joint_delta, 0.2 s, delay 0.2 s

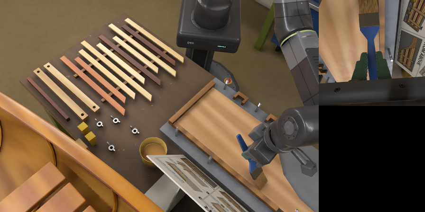R joints -18 59 40 -8 93 -36, 710 109 138, -14 -20 -97, 81 -59 0, 15. Torso joints 447. Base. Camera 1040 -97 846, -52 -6 -85, -14 99 2

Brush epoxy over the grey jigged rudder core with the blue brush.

R482485532503485519485 B500500500
